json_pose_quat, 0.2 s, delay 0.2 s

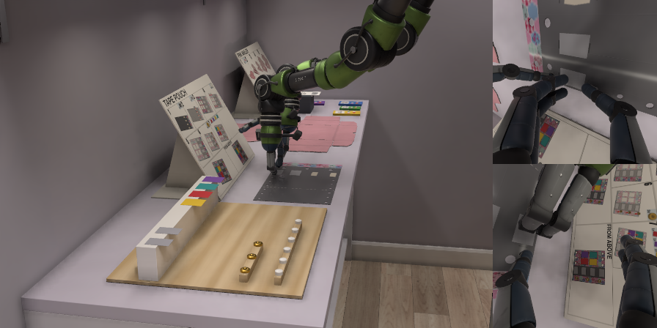R 613 -53 72, 37 72 -59, 62 28 74, 126, tips 0 -75 145, 12 74 147, -12 74 147. L 555 -10 28, 8 -43 -90, -17 89 -43, 19, tips 0 19 145, 12 -18 146, -12 -18 147. Base. Camera -81 1583 562, 40 -87 -29, -91 -41 -3
{"right": {"position": [0.613, -0.053, 0.072], "rotation": [0.010, 0.392, 0.799, 0.455], "gripper": 0.126, "thumb": [0.000, -0.075, 0.145], "index": [0.012, 0.074, 0.147], "middle": [-0.012, 0.074, 0.147]}, "left": {"position": [0.555, -0.010, 0.028], "rotation": [0.021, -0.092, 0.971, -0.221], "gripper": 0.019, "thumb": [0.000, 0.019, 0.145], "index": [0.012, -0.018, 0.146], "middle": [-0.012, -0.018, 0.147]}, "base": [0.000, 0.000, 0.000]}

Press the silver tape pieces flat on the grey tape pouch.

{"right": {"position": [0.612, -0.053, 0.057], "rotation": [0.009, 0.393, 0.799, 0.454]}, "left": {"position": [0.556, -0.017, 0.025], "index": [0.012, -0.017, 0.147]}}
